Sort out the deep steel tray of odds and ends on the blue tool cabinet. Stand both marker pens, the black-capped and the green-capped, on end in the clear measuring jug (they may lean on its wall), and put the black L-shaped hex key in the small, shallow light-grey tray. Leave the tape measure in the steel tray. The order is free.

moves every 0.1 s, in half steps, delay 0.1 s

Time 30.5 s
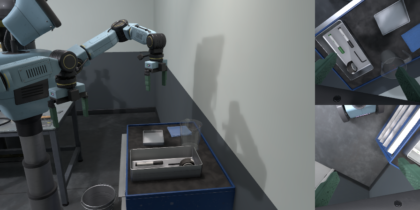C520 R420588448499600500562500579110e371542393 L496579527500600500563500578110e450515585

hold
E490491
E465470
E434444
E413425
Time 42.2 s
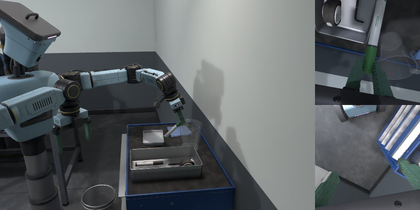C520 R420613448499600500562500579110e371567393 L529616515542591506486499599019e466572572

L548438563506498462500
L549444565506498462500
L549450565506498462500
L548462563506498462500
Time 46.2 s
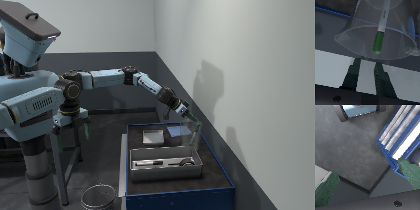C520 R420613448499600500562501579110e371567393 L546625537573567511485499599026e458577588

L449506408494502536500e530484443
L449510410496502536500e529484437
L449520412496502538500
L454528419494502538500
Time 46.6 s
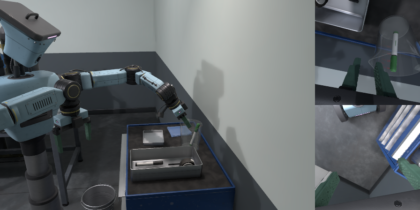C520 R420613448499600500562501579110e371567393 L536626518553585508487499599026e464574577

L457546429494502538500
L462560440494502536500
L467574450494502536500
L474582461494502534500
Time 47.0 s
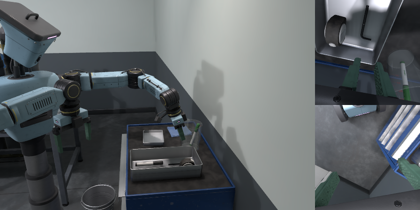C520 R420613448499600500562501579110e371567393 L527637503528596504489500599026e469576564

L481584474495502532500
L488574483495502526500
L491560491498502520500
L494546497498502516500
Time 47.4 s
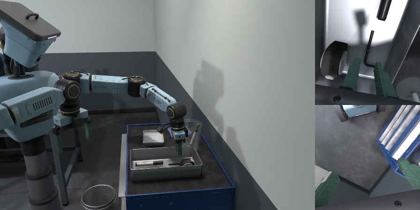C520 R420613448499600500562501579110e371567393 L523654498506600501490500599026e470583553

L498526500497500510500
hold
hold
hold
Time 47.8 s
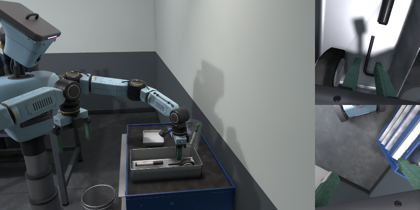C520 R420613448499600500562501579110e371567393 L522659498500600499490501599026e470587549

L500516500e501500494
L500532500
L498538500
L498538500
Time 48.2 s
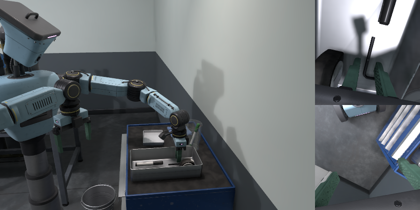C520 R420613448499600500562500579110e371567393 L522663498500600499490501599026e470588548

L500530500
L500522500
hold
hold
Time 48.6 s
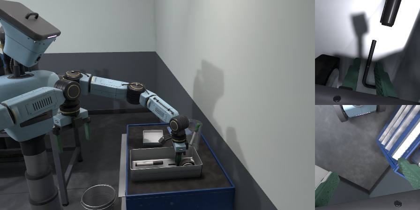C520 R420613448499600500562500579110e371567393 L522668498500600499490501599026e469591546

L500506500
hold
L500506500500498500473
L500504500
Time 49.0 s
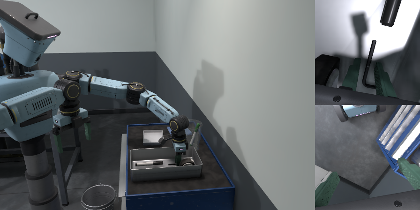C520 R420613448499600500562500579110e371567393 L522668498500600500490501599026e469591546

L500502498500500500500
hold
hold
hold
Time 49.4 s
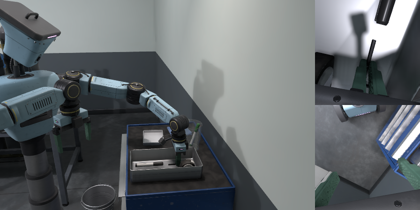C520 R420613448499600500562500579110e371567393 L522668498500600500489500599006e469591546

L500496500
L500472500
L500438500500498500500
L498410502500490500500
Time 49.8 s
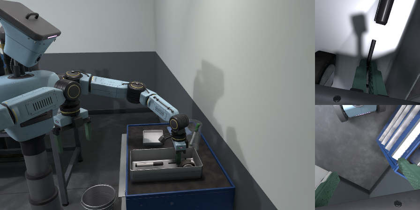C520 R420613448499600500562501579110e371567393 L522664498500600500489500599006e469590547

L493402511500482500500e505450533
L477424546500474502500
L461458580500470502500
L453484602500468502500
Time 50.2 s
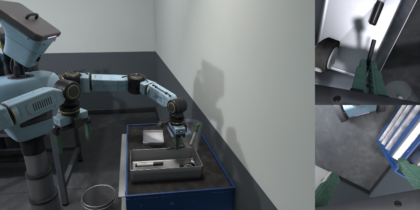C520 R420613448499600500562500579110e371567393 L519647504500600500474500597006e470581557

L451498605500470502500
L451508603500472502500
L451512601500474502500
L451514603500474500500
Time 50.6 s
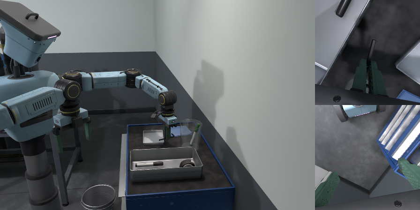C520 R420613448499600500562500579110e371567393 L509646526500600500454501589006e462579581

L451514605500474500500
L451512605502474502500
L453512600500476502500
L456518592500478502500
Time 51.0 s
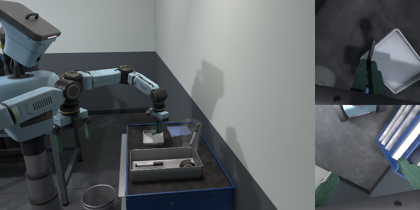C520 R420613448499600500562500579110e371567393 L498649548501600500438501579006e449579600

L462524578500480500500
L477538550502486500500
L490546521
L497532506
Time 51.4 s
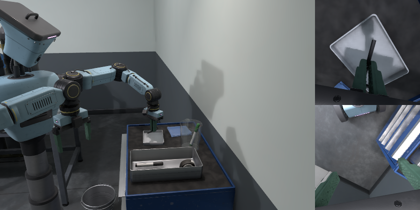C520 R420613448499600500562500579110e371567393 L491655562500600500429500570006e438577610

L500512502
hold
hold
L502516498
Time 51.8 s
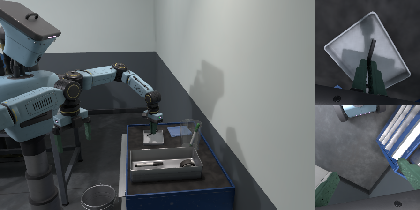C520 R420613448499600500562501579110e371567393 L491658563500600500429500571006e439577609

L502530498
L500536498
L500532498
L500526500
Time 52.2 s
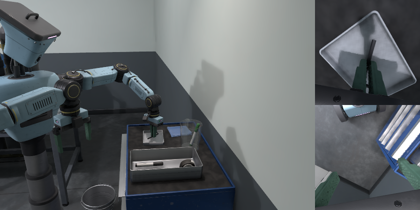C520 R420613448499600500562501579110e371567393 L491664562500600500429500571006e440578608

L500520502
hold
hold
hold
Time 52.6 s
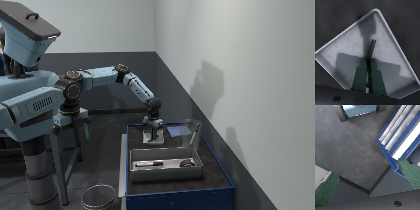C520 R420613448499600500562501579110e371567393 L491668562500600500429500571006e442578607

hold
L500500498500500500514
hold
L500500500
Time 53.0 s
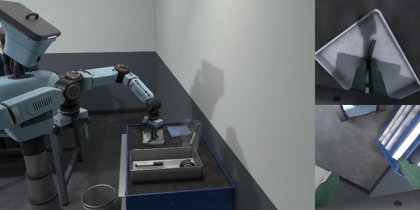C520 R420613448499600500562501579110e371567393 L491668562500600500429500571014e442578607

hold
hold
hold
L500472496500500500506
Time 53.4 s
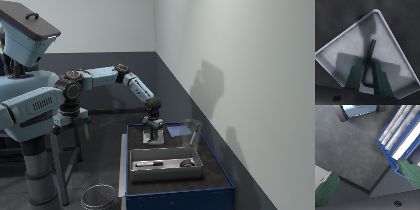C520 R420613448499600500562501579110e371567393 L491667562500600500429500571020e442578607

L501444486498502502500
L507438456495512508500
L510448425495522514500
L514458403494526516500
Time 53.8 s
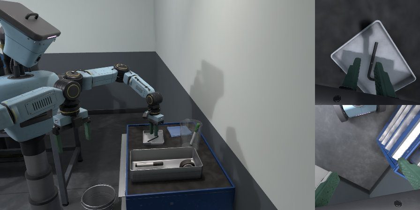C520 R420613448499600500562501579110e371567393 L492657556497600498433499575026e442578607

L515466395492528517500e563506436
L515470395490530517500e564500426
L515470395492530517500
L515472395492530515500
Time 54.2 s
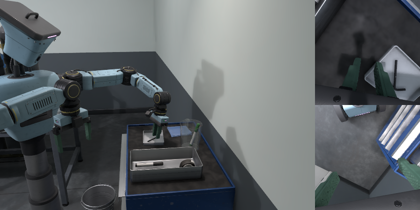C520 R420613448499600500562501579110e371567393 L495650534483598494451497587026e454579594

L513474395492530517500
L513474395490530517500
L513478397490530517500
L514490407492530517500
